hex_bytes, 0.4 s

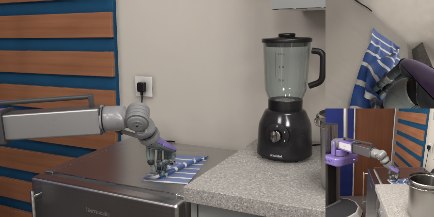R -24 464 1431, 0 100 0, 58 0 81, 7, tips 16 36 122, 24 60 122, 6 56 123, -9 31 78, -18 33 71. Camera 1332, 0 18 98, 100 2 0

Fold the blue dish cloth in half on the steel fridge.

8037E37F8800800800FFF7FA8477F68008057FB8017BC7FC800800800800800800
